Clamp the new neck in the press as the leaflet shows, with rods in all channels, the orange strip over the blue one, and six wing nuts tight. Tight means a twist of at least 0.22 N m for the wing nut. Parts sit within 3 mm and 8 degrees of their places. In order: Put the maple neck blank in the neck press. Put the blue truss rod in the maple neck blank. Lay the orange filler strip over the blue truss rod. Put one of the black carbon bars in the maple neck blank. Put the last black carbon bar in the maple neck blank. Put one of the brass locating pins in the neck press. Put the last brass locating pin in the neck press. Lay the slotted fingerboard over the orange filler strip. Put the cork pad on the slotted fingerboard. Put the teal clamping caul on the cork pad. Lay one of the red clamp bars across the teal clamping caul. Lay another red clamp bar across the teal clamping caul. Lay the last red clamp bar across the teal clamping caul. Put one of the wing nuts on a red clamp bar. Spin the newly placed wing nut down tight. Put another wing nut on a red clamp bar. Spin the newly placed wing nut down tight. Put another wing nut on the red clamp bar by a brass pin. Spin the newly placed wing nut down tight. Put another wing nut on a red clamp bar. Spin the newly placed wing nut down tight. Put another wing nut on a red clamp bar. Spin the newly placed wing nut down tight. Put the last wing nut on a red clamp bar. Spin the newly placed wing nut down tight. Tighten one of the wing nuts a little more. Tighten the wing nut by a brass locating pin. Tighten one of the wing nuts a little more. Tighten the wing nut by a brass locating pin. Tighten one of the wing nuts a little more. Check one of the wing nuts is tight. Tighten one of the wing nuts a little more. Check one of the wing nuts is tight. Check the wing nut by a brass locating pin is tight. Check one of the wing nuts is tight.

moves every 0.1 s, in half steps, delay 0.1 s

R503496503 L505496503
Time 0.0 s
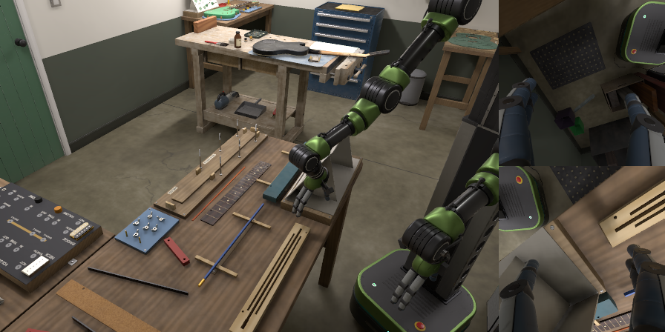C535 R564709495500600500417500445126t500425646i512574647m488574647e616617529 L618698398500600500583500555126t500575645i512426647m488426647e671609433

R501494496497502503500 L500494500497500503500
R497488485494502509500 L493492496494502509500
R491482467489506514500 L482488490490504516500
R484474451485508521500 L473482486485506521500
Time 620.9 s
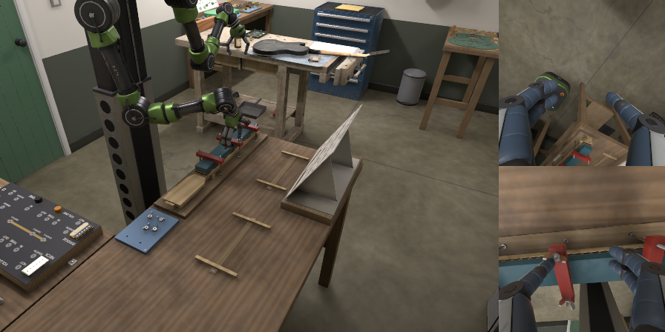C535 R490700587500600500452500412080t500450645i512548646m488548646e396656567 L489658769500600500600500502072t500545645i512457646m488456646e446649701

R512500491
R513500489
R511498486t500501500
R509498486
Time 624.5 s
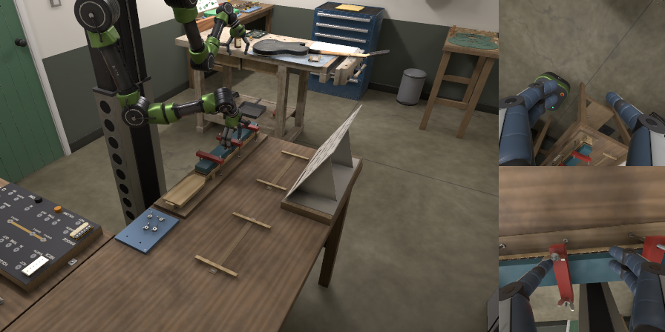C535 R490700587500600500453500412083t500447645i512548646m488548646e396656567 L489658769500600500600500502072t500545645i512457646m488456646e446649701

R512498491
R511498488t500501501
R509498488t500503501
R507498485t500504501
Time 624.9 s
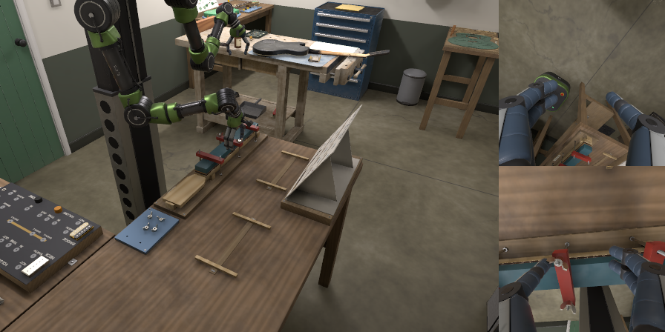C535 R492700586500600500453500412086t500445645i512548646m488548646e399656567 L489658769500600500600500502072t500545645i512457646m488456646e446649701

R506498485t500505500
R504498484t500505500
R502498484t500506500
R498498483
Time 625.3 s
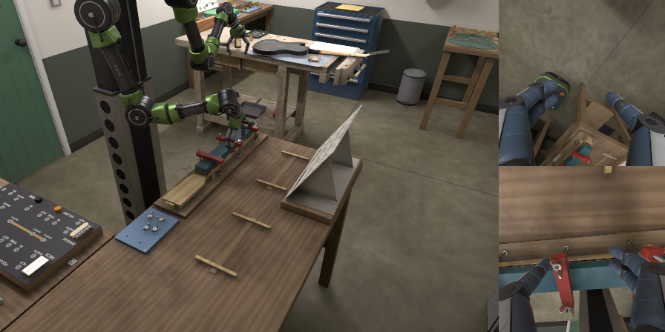C535 R494700584500600500453500412083t500447645i512548646m488548646e400656567 L489658769500600500600500502072t500545645i512457646m488456646e446649701

R494500482t500506500
R491500484t500506500
R489500485t500507500
R485498486t500507501
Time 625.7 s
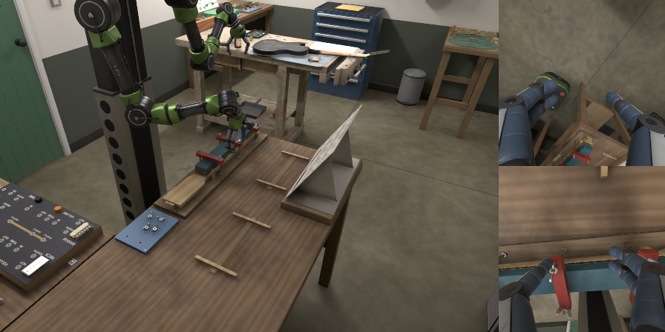C535 R494700582500600500453500412082t500448645i512548646m488548646e399656566 L489658769500600500600500502072t500545645i512457646m488456646e446649701

R482498488
R480498489t500507501
R479500491
R479500495t500507500
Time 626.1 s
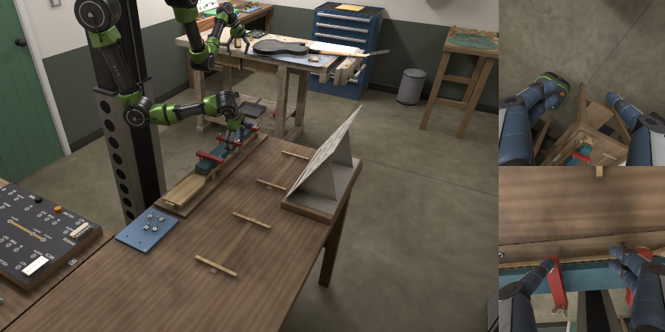C535 R492700580500600500452500412081t500450646i512548646m488548646e398656566 L489658769500600500600500502072t500545645i512457646m488456646e446649701

R478500499
R477500503
R478500507
R479500510t500502500
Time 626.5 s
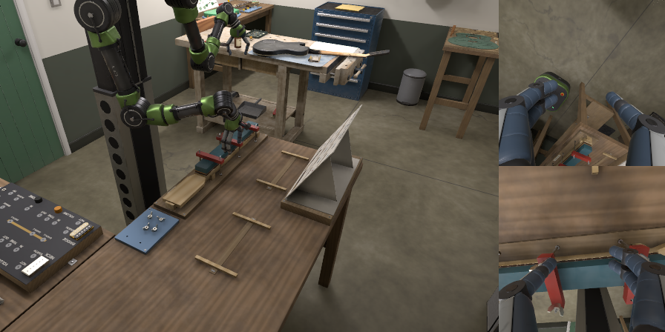C535 R490700579501600500452500412077t500454646i512548646m488548646e395657566 L489658769500600500600500502072t500545645i512457646m488456646e446649701

R481500512
R484500515t500499500
R486500515t500497500
R488500518t500496500
